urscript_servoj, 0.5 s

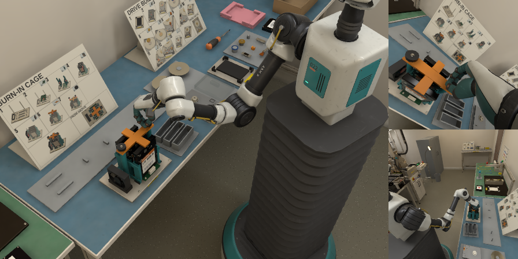R joints 27 2 99 -32 -105 49, 495 -335 1055, 1 0 -100, 44 -90 0, 1, tips 29 45 119, 24 56 124, 5 65 125, -10 43 56, -22 42 51. Torso joints 454. Base. Camera 934 601 2154, -38 -55 -74, -83 56 1
servoj([0.4799, 0.0429, 1.7356, -0.5503, -1.8348, 0.8497])
rq_move(253)
set_thumb([0.029, 0.045, 0.119])
set_index([0.024, 0.056, 0.124])
set_middle([0.005, 0.065, 0.125])
set_ring([-0.010, 0.043, 0.056])
set_little([-0.022, 0.042, 0.051])
set_torso([0.454])
set_base([0.000, 0.000, 0.0000])

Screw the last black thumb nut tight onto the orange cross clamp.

servoj([0.4579, 0.0568, 1.7866, -0.5096, -1.8388, 0.7929])
rq_move(255)
set_thumb([0.018, 0.042, 0.121])
set_index([0.023, 0.058, 0.124])
set_middle([0.006, 0.059, 0.123])
set_ring([-0.010, 0.041, 0.059])
set_little([-0.021, 0.041, 0.054])
set_base([0.000, 0.000, -0.0001])
